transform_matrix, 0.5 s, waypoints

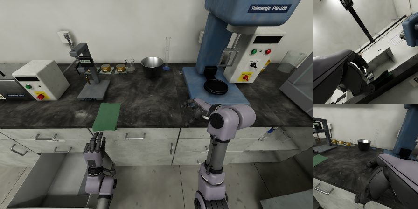R 602 -135 931, 12 52 -84, 99 1 15, 78, tips 15 0 125, 25 93 126, 5 93 125, -11 40 66, -27 38 59. L 551 280 813, 99 0 15, 15 2 -99, 50, tips 15 -14 124, 23 -79 125, 5 -80 125, -11 -40 66, -27 -38 60. Base. Head 0 46. Camera 240 0 1370, 70 0 -72, 0 -100 0
right matrix: -0.085 0.989 0.118 0.602 0.853 0.010 0.523 -0.135 0.516 0.145 -0.844 0.931; gripper: 0.078; thumb: 0.015 0.000 0.125; index: 0.025 0.093 0.126; middle: 0.005 0.093 0.125; ring: -0.011 0.040 0.066; little: -0.027 0.038 0.059
left matrix: 0.005 0.152 0.988 0.551 -1.000 0.023 0.001 0.280 -0.022 -0.988 0.152 0.813; gripper: 0.050; thumb: 0.015 -0.014 0.124; index: 0.023 -0.079 0.125; middle: 0.005 -0.080 0.125; ring: -0.011 -0.040 0.066; little: -0.027 -0.038 0.060
base: 0.000 0.000 0.000
head: 0.001 0.799

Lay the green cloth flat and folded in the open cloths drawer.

right matrix: -0.085 0.989 0.119 0.603 0.853 0.011 0.523 -0.135 0.516 0.146 -0.844 0.931; index: 0.025 0.094 0.125; middle: 0.005 0.094 0.125; ring: -0.012 0.040 0.065; little: -0.027 0.037 0.060
left matrix: 0.002 0.475 0.880 0.564 -1.000 0.000 0.002 0.279 0.001 -0.880 0.475 0.801; gripper: 0.040; thumb: 0.015 -0.019 0.124; index: 0.023 -0.075 0.125; middle: 0.005 -0.075 0.125
